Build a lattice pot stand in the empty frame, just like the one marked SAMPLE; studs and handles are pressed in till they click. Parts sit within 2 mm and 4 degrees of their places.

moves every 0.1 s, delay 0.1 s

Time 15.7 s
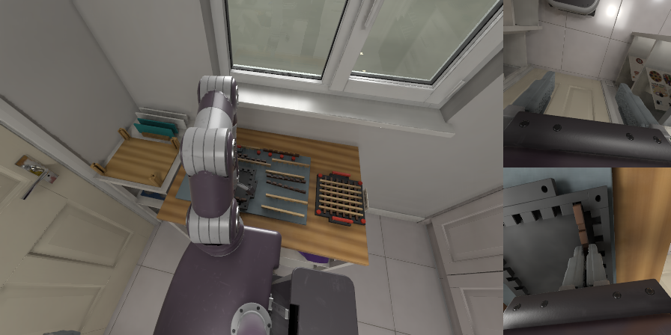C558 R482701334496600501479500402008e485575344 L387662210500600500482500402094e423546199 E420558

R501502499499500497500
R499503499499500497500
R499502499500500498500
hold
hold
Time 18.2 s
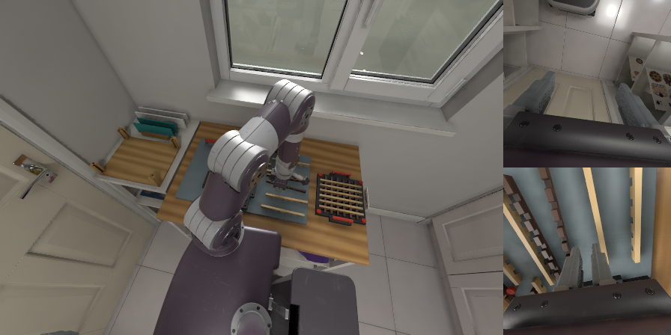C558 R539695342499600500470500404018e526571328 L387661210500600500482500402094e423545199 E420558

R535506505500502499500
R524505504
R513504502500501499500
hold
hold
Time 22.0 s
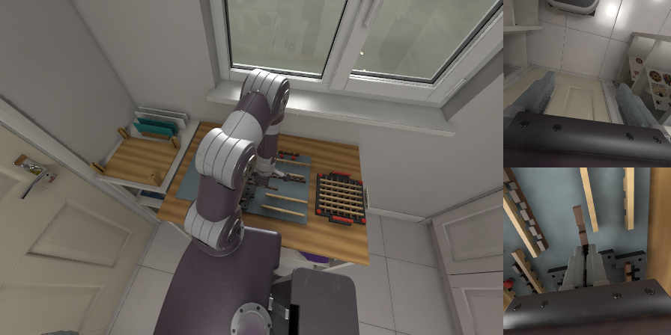C558 R511692343500600500474500403008e505566335 L387661210500600500482500402094e423545199 E420558

R451503494500498500500
R452503496500497500500
R458504496
R467504497500498501500
R479504498
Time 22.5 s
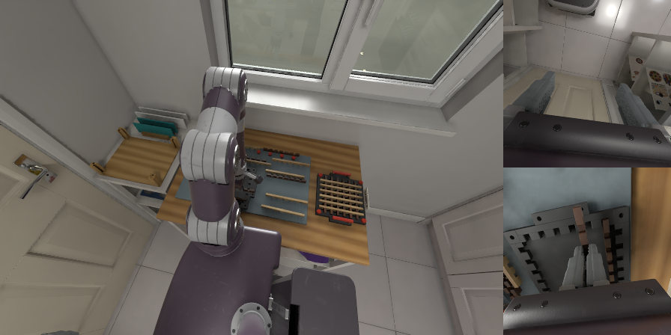C558 R487694341501600500478500402008e485568339 L388661210500600500482500402094e424545199 E420558

R489503499
R496502499
Re500504470
Re501503470
Re501502470
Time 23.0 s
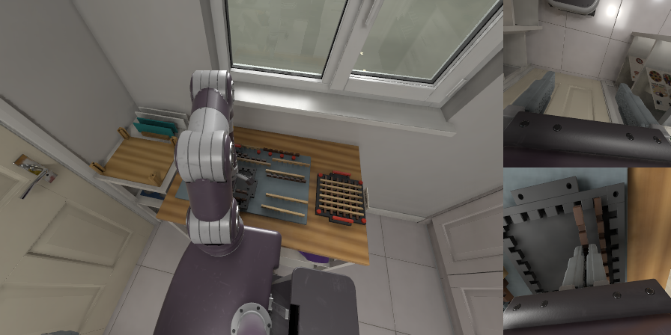C558 R483696340500600500479500402008e482569339 L387661210500600500482500402094e424545199 E420558

Re501502470
Re501502470
R501499499
R502499499
Re502502470
Re501502470
Re500502470
Re500502470
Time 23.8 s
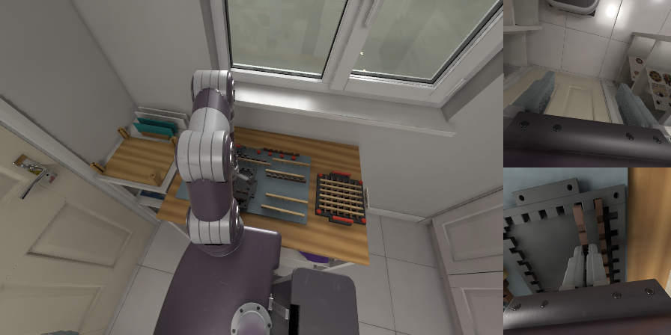C558 R483696341500600500479500402008e483569339 L387661210500600500482500402094e424545199 E420558

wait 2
R500503500501500502500
R500507499501500504500
R500508499501500504500e507509503 Le499500500
R500507499
R503504498
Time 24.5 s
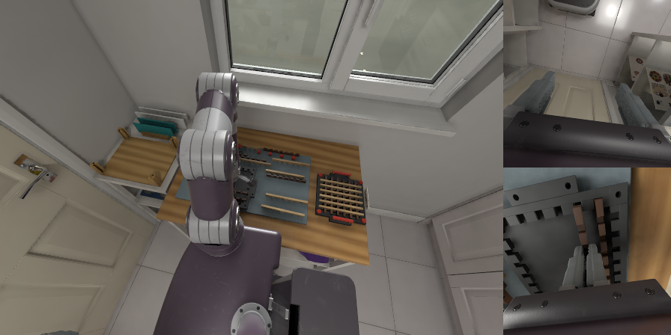C558 R483699341496600501479500402008e485572340 L387661210500600500482500402094e423545199 E420558

R505501498
R505501499500500498500
R502503498499500497500
R500503498499500497500
R499502499
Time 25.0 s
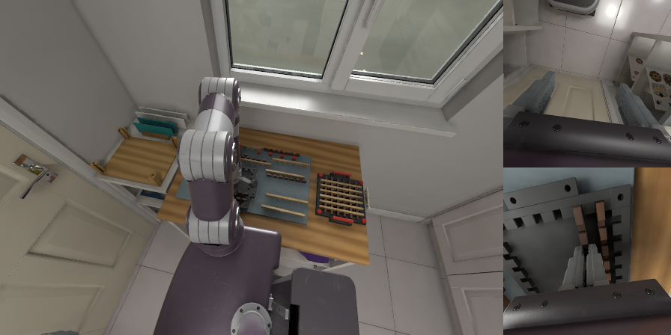C558 R484701340498600500479500402008e485574339 L388661210500600500482500402094e424545199 E420558

hold
hold
hold
R500499499500500500514
R500499499500500500510
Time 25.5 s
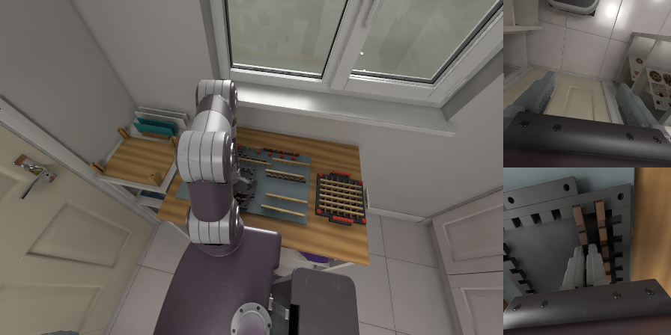C558 R484701340499600500479500402010e484574339 L387661210500600500482500402094e423545199 E420558

hold
hold
R500495499
R501488498
R507484503
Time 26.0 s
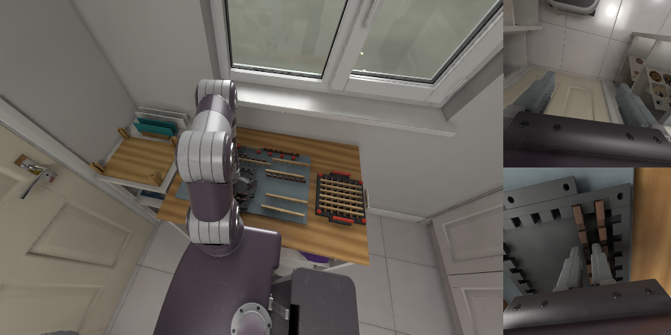C558 R483700340499600500479500402018e484572338 L387661210500600500482500402094e423545199 E420558

R517485513
R525489522
R531493526
R533496527e527497521 Le501500500
R526498521
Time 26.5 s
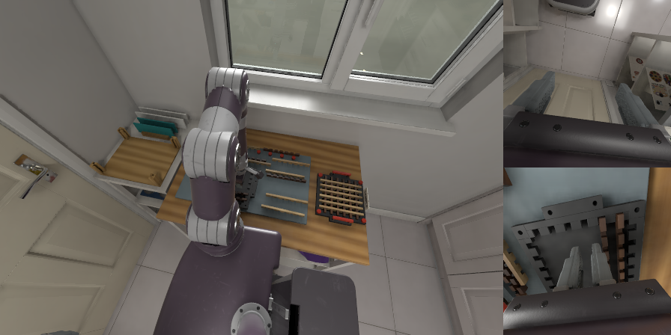C558 R495694349499600500479500402018e495568344 L387661210500600500482500402094e423545199 E420558

R518498515
R513497512501500499500
R513498510
R513498509500500499500
R512498510
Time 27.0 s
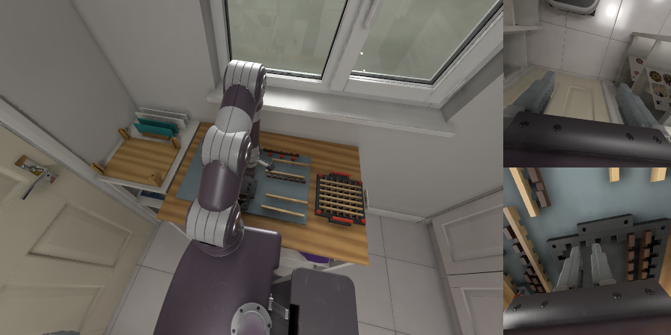C558 R504695356500600500479500402018e501569347 L387662210500600500482500402094e424546199 E420558

R513498513500500501500
R524497520
R536496530
R542498535
R543501535
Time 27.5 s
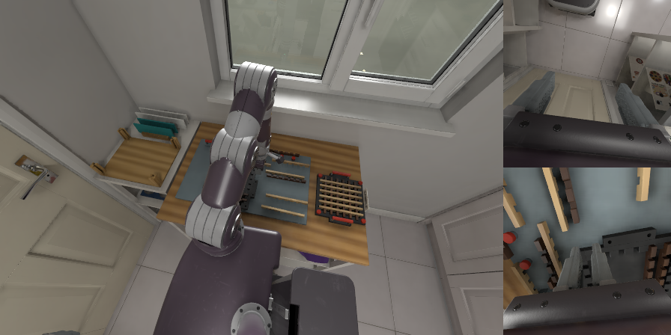C558 R516694367499600500479500402018e510572346 L387662210500600500482500402094e423546199 E420558

R543502534
R543502533
R543503533
R542505534
R537506531
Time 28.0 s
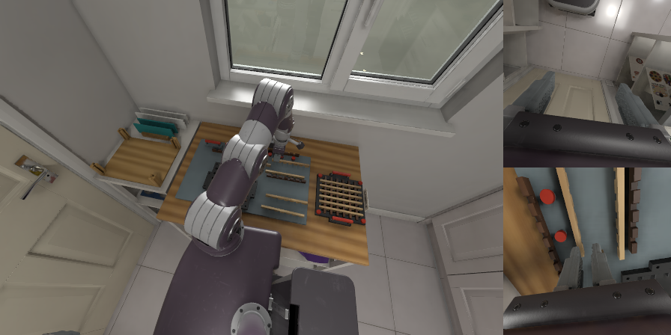C558 R539696386499600500479499402018e520587348 L387662209500600500482500402094e423546199 E420558

R530506526
R521506517
R511505508
R504503503
hold
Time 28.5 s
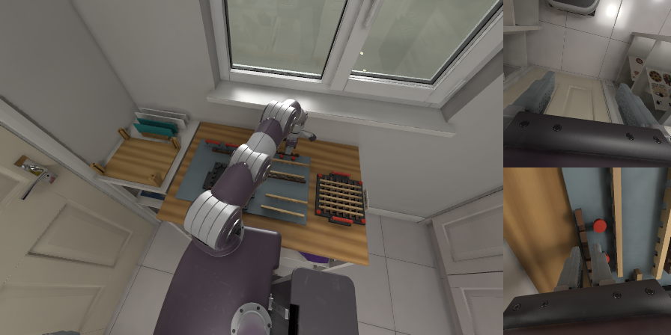C558 R551699396499600500479500402018e523600348 L387661209500600500482500402094e423546199 E420558

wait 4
R499499499
hold
hold
hold
R499507499
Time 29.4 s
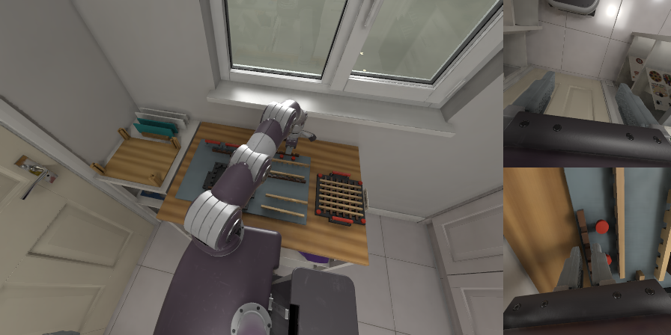C558 R551699396500600500479500402018e523599348 L387661209500600500482500402094e423546199 E420558

R498515499
R498513499
R499505499
hold
hold
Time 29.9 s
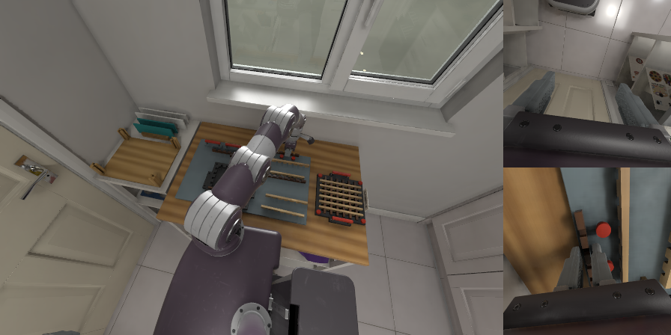C558 R550704396500600500479500402018e523603349 L387661209500600500482500402094e423546199 E420558

hold
R500499500500501500482
hold
hold
hold
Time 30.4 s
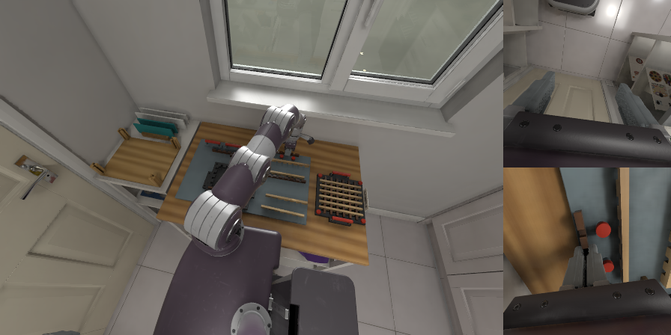C558 R550704396500600500478500402008e523604349 L387661209500600500482500402094e423546199 E420558

R499496499
R499486499
R497476498
R489477491
R478484482
R469490474
